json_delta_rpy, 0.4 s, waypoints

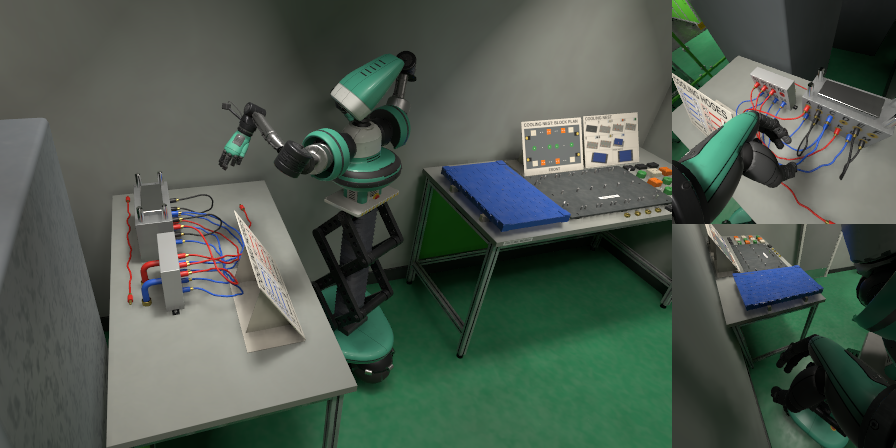R 250 -291 1140, 26 -42 -87, -94 -30 -13, 29, tips 15 25 124, 24 69 125, 6 68 125, -10 40 66, -21 39 59. L 288 460 1196, 44 -2 -90, 41 -89 22, 28, tips 15 -26 124, 24 -69 125, 6 -69 125, -10 -40 66, -21 -40 59. Base. Camera -1098 1496 2093, 52 -65 -56, -74 -66 8

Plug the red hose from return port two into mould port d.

{"right": {"position": {"x": 0.1, "y": 0.1, "z": 0.0}, "thumb": {"thumb_x": 0.0, "thumb_y": 0.1, "thumb_z": 0.0}, "index": {"index_x": -0.2, "index_y": 0.6, "index_z": -0.1}, "middle": {"middle_x": 0.0, "middle_y": 0.5, "middle_z": -0.1}, "ring": {"ring_x": 0.0, "ring_y": 0.0, "ring_z": -0.1}, "little": {"little_x": 0.1, "little_y": -0.2, "little_z": 0.0}}, "left": {"position": {"x": 81.9, "y": -122.8, "z": -9.7}, "rotation": {"roll": -2.3, "pitch": 0.8, "yaw": -21.3}, "grip": 0.30, "thumb": {"thumb_x": -0.1, "thumb_y": 0.0, "thumb_z": 0.0}, "index": {"index_x": 0.0, "index_y": -0.5, "index_z": 0.2}, "ring": {"ring_x": 0.0, "ring_y": -0.1, "ring_z": 0.1}, "little": {"little_x": 0.3, "little_y": 0.0, "little_z": 0.1}}}
